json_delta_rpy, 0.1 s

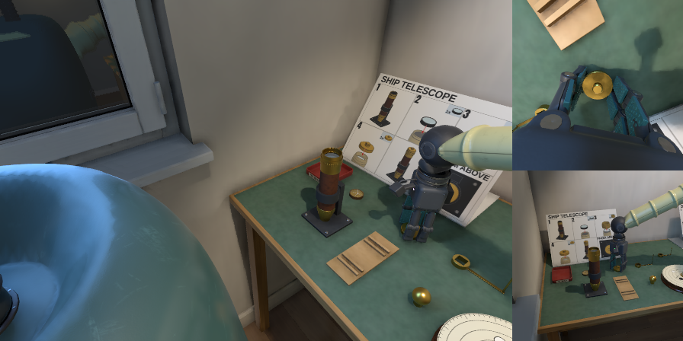R 728 -111 801, -1 1 -100, 88 48 -1, 47. Base. Camera 97 -186 1362, 59 56 -58, 66 -75 -5

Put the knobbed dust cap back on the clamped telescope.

{"arm": {"position": {"x": 0.4, "y": 0.3, "z": 4.6}, "grip": 0.34}}
